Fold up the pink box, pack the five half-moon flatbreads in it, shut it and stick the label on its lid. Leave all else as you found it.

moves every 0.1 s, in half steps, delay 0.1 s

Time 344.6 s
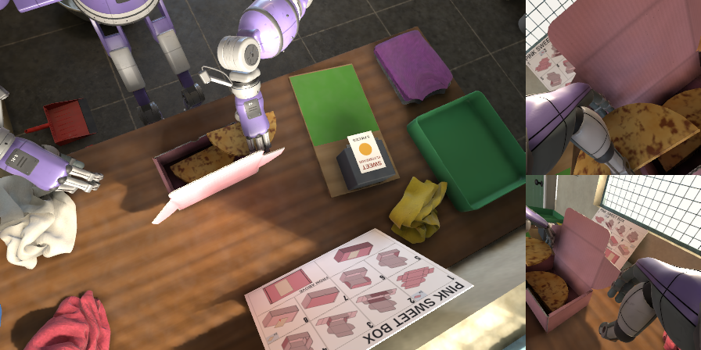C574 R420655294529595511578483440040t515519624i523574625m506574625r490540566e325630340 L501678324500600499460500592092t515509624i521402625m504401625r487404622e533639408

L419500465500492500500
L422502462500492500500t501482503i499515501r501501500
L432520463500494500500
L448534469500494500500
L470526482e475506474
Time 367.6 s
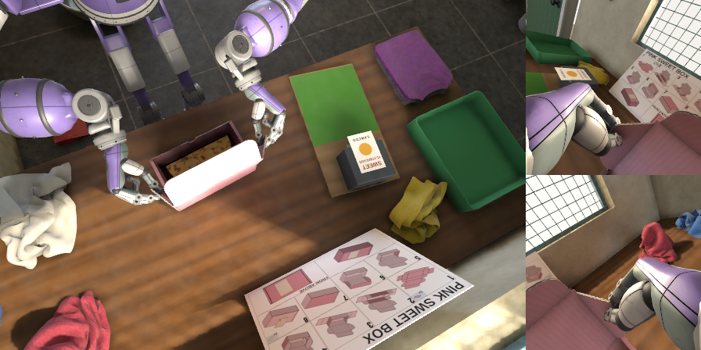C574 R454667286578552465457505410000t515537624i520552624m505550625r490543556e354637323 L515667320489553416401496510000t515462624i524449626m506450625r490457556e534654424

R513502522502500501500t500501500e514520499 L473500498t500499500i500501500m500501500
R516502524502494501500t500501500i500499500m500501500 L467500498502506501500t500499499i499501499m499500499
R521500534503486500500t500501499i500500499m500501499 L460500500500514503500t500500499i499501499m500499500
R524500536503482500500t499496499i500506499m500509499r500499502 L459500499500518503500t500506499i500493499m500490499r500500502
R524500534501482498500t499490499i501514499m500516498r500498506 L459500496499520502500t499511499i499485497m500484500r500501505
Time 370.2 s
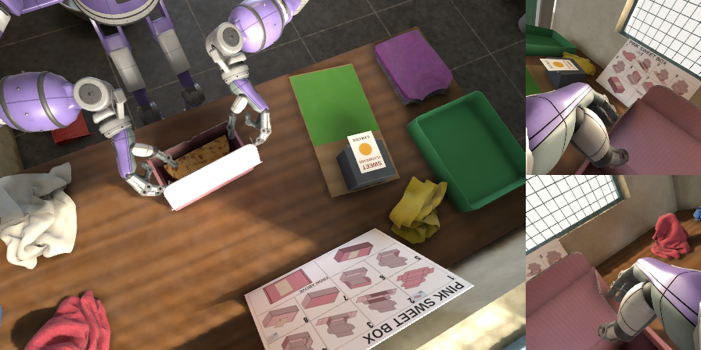C574 R455665294583552481474506404044t515517625i524574625m506577625r490540566e347638326 L505665324473553419404494528045t515484624i524424625m506423626r490460566e536652430

R432482460506470502500t500499500m500501500 L544486525506530505500e522452579
R455496454507466504500t500498500i500504500m500502500 L545498499508532507500t500502500i499497500m500498500e514458551
R477500454509464502500i500502500 L544502485508532507500t500501500i499499500m500499500
R492504457510466503500t500498500i500503500m500502500 L538504483508530507500t500502500i500497500m500498500
R497504458509468505500 L537502484507530504500i500498500
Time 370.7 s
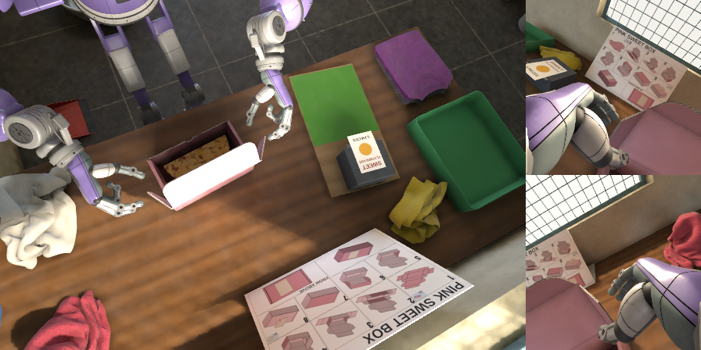C574 R444663284583555511504513401049t515515624i524579625m506579625r490540566e334630332 L515663326449555434416486553049t515485624i524422625m506421626r490460566e540642443

R498504459506470505500t500498500i500502500m500502500 L536504483507528504500t500502500i500497500m500498500
R498504459506472505500 L534504482506528505500
R498504459507472504500t500498500i500502500m500502500 L531506482506528505500t500502500i500498500m500498500
R501504459509468505500 L534506482507528504500
R503506460509464505500t500498500i500502500m500502500 L534508482509530505500t501502500i500498500m500498500
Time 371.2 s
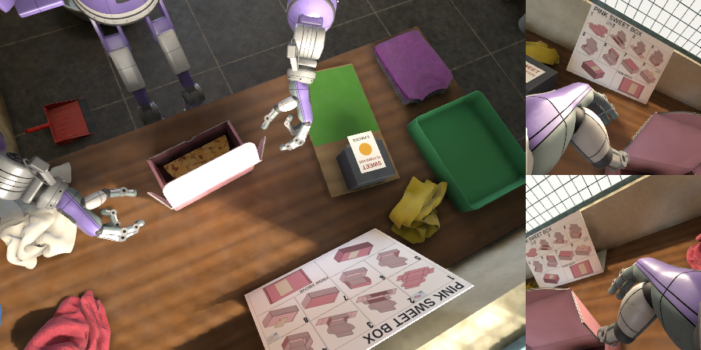C574 R444665274574556537530521407054t515512625i524581625m506581625r490540566e343629327 L524665322432556454434479572054t514487624i524418625m507418626r490460566e541639437

R502506457509464505500 L535506480508532507500i500499500
R501506462509468502500 L530504484506530505500
R501504477504480501500 L515502492503518503500t500501500
L504500498
hold
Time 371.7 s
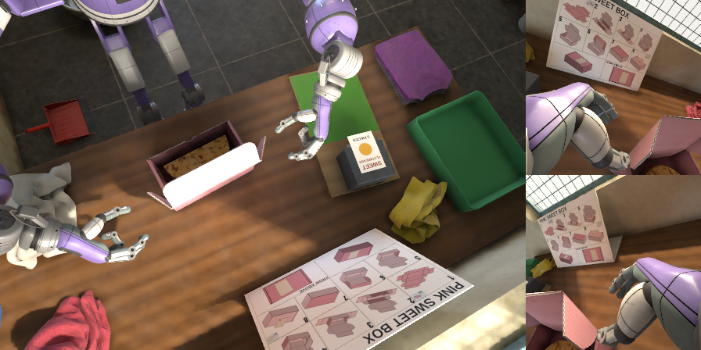C574 R444666267562555556550527418056t514511624i524583625m506583625r490540566e358633321 L530666319422555471450473582057t515489624i524417625m507417626r490460566e539641427

hold
hold
hold
L500502500
L500502500500502500500
hold
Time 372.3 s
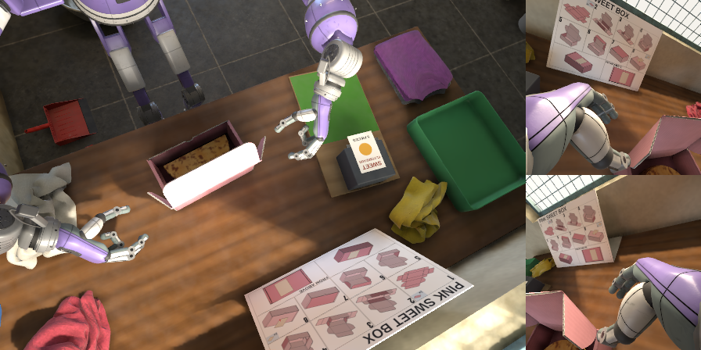C574 R444666267562555555550527417056t514511624i524583625m506583625r490540566e358633321 L530666319422555471450473582057t515489624i524417625m507417626r490460566e539641426

R500500500 L500500500500500500500
hold
Rt501501500i500499500 Lt500499500i500501500m500501500
R515502505498500499500t501504500i500498500m500499500 L495504488498500499500t500497500i500502500m500502500e499494492
R541506511497500497500t501508500i500496500m500497500r500500498 L485508466497500497500t500492499i500504500m500504499r500499498
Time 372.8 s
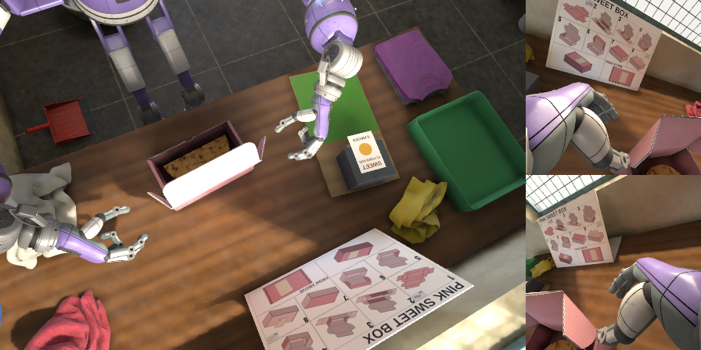C574 R444666267562555555550527417056t515512624i524582625m506583625r490540566e358633321 L530666319422555471450473583056t515489624i524418625m507418626r490460566e539641426

R557508520497500497500t500501500i500499500m500499500r499500500 L472508455497500497500t500498500i500501500m500502500r500499500
R559506524497500497500t500507499i500496500m500496500r500500499 L464506459t500492499i500504500m500505499r500500499
R548502530t500499500i500499500m500498500r500500501 L454500474498498499500t500501500i500501500m499500500r500500501
R536498538t500503500i500498500m500499500e494488500 L444496492t500496500i500502500m500502500
R530496542t500507499i500496499m500496499r500500499 L439492498497500500500t500502500i500501500r500500501
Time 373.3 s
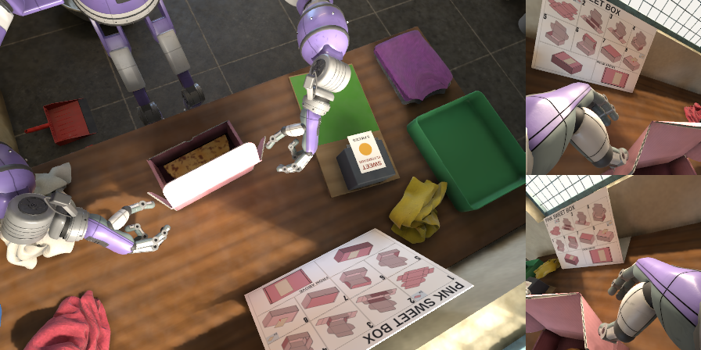C574 R457667273563556554550524417046t515518624i524578625m506579625r490540565e361633320 L520667310423556470450476583045t515482624i524422625m506422625r490459565e537642420

R534496543t500501500i500499500m500499500r500500501 L437492491t501497500i500502500m500502500r500501500
R535498533500496500500t501510498i499494499m500494499r500500499 L448496484500504500500t502488498i499508499m500507498r500500498
R530498518501488498500t503522494i499488498m500488497r500501498 L467500480500510503500t503474494i499514498m500513497r500500497
R525500508503484497500t505535488i498481496m499482495r500500497 L480500480499516504500t505464487i498520495m499519494r500500497
R523500504503484497500r500500497 L484502481497516503500t504474491i499515496m499514496r500500497
